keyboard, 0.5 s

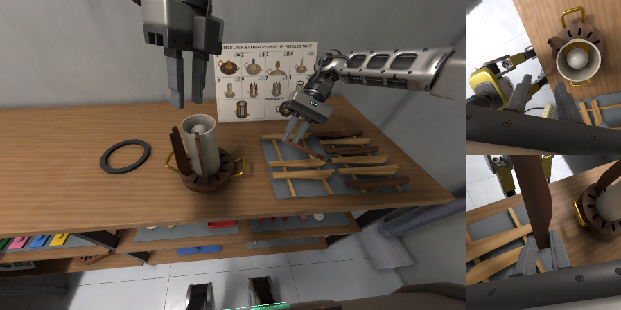R 163 305 334, -42 75 -51, -91 -35 23, 20. L -81 141 265, -16 96 -24, 53 29 80, 36. Base. Head -5 48. Camera 428, 0 74 67, 100 0 0

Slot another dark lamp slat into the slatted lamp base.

R> r1 s6 k9 e18 l2 x20 L> d15 r4 s2 k3 q20 j1
